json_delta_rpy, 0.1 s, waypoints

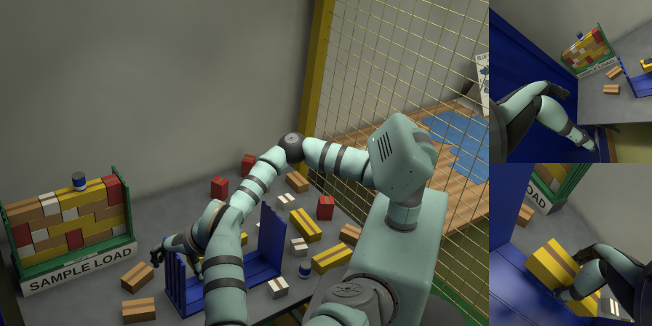R 497 -44 108, -7 4 -100, 82 -56 -8, 45, tips 13 9 105, 17 66 105, 3 67 106. L 399 282 400, 0 0 -100, -100 0 0, 81, tips 13 10 103, 18 -89 104, 3 -90 105. Base. Camera 11 903 1188, 31 -75 -58, -91 -42 5

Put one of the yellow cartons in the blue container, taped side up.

{"right": {"position": {"x": -9.0, "y": 50.5, "z": -33.3}, "rotation": {"roll": 0.8, "pitch": 0.0, "yaw": 0.5}, "grip": 0.38, "thumb": {"thumb_x": 0.9, "thumb_y": 16.5, "thumb_z": -1.9}, "index": {"index_x": 0.1, "index_y": -11.2, "index_z": -1.5}, "middle": {"middle_x": 0.2, "middle_y": -5.7, "middle_z": -1.1}}, "left": {"position": {"x": 0.3, "y": -0.2, "z": -0.1}, "rotation": {"roll": 0.0, "pitch": -0.1, "yaw": 0.0}}, "base": {"forward": -0.2, "left": 0.0, "turn_left": 0.0}}
